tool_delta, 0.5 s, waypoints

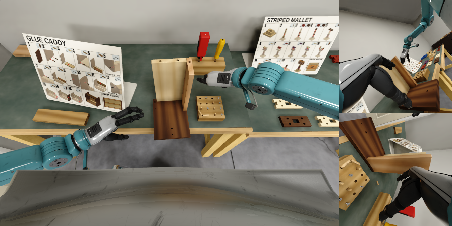R 176 470 399, 11 77 63, -99 0 16, 71, tips 15 -12 123, 15 105 124, 6 43 74. L -128 470 200, 63 68 36, -53 73 -44, 96, tips 15 12 123, 21 -105 124, 4 -106 125. Base. Head 0 62. Camera 1439, 0 88 47, 100 0 0

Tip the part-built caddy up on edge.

R544500551500500500501t500500500i500500500m500500500 L495549547t500500500i500499500m500500500 B500500500
